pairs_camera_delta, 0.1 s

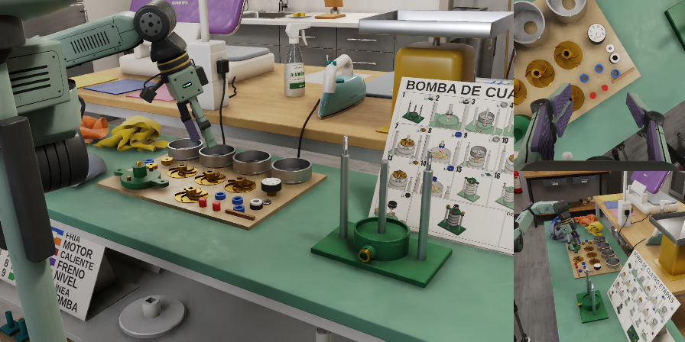R -106 -71 1117, 33 85 40, 36 27 -89, 75. Base. Camera 495, -4 -93 -36

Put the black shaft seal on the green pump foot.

position x=+45 y=+28 z=+2 rotation rx=+2.7 ry=+9.2 rz=-1.7 grip=-31
